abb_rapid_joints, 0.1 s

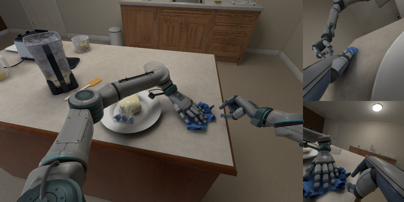R joints 118 18 40 80 -136 23 91, 641 76 962, 0 59 -81, 73 55 40, 4, tips 15 31 122, 15 64 122, 6 37 87, -8 31 79, -18 32 70. L joints 82 50 90 64 -13 -92 -63, 580 209 872, -1 -25 -97, 8 97 -25, 26, tips 56 -104 74, 27 -140 92, 5 -149 96, -18 -142 92, -39 -121 81. Torso joints 757. Camera 117 48 1419, 59 44 -68, 59 -81 0
T_ROB_R: MoveAbsJ [117.8,17.8,40.3,80.3,-135.9,23.1,90.9], vmax, fine, tool0;
T_ROB_R: g_MoveTo 4.4;
T_ROB_R: Set_thumb [15.0,31.0,122.0];
T_ROB_R: Set_index [15.5,64.2,122.2];
T_ROB_R: Set_middle [6.0,36.6,87.2];
T_ROB_R: Set_ring [-8.4,31.2,78.6];
T_ROB_R: Set_little [-18.1,32.1,70.2];
T_ROB_L: MoveAbsJ [81.7,50.2,90.1,64.3,-12.6,-92.2,-63.0], vmax, fine, tool0;
T_ROB_L: g_MoveTo 25.9;
T_ROB_L: Set_thumb [55.8,-103.8,74.0];
T_ROB_L: Set_index [26.9,-140.0,92.3];
T_ROB_L: Set_middle [4.6,-149.2,95.7];
T_ROB_L: Set_ring [-18.2,-141.9,92.4];
T_ROB_L: Set_little [-39.4,-120.8,80.7];
Set_torso [756.9];

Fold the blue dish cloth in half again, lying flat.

T_ROB_R: MoveAbsJ [128.2,10.1,29.3,82.0,-135.3,24.8,105.2], vmax, fine, tool0;
T_ROB_R: g_MoveTo 3.8;
T_ROB_R: Set_thumb [15.0,30.3,121.7];
T_ROB_R: Set_index [15.5,63.2,122.2];
T_ROB_R: Set_middle [5.8,36.7,86.7];
T_ROB_R: Set_ring [-8.4,31.2,77.9];
T_ROB_R: Set_little [-17.4,32.5,70.3];
T_ROB_L: MoveAbsJ [81.8,50.0,89.9,64.3,-13.0,-92.1,-62.8], vmax, fine, tool0;
T_ROB_L: g_MoveTo 24.1;
T_ROB_L: Set_index [26.8,-138.7,93.7];
T_ROB_L: Set_middle [3.6,-146.2,98.7];
T_ROB_L: Set_ring [-18.5,-142.0,91.5];
T_ROB_L: Set_little [-39.8,-120.4,81.4];
